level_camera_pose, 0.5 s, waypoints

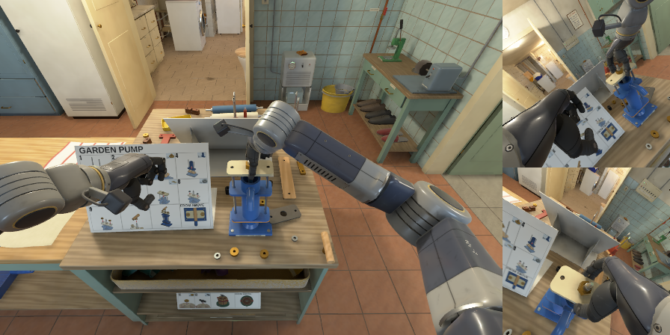R 0 440 473, -15 99 -2, -1 2 100, 52, tips 15 13 124, 24 79 125, 6 80 125, -10 43 56, -22 42 51. L -206 387 341, 18 95 25, -26 29 -92, 20, tips 17 -23 106, 17 -72 108, 6 -43 74, -10 -40 66, -21 -39 60. Base. Head 0 43. Camera 717, 0 68 73, 100 0 0
R500610368485599498499502600052t500500500i500500500m500500500r500500500l500500500 L449597335518595525474529408020t500500500i500500500m500500500r500500500l500500500 B500500500 E500500

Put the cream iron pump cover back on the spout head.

R500610368485599498499502600037t503539489i499479496m500479494r500499500 Lt500501500
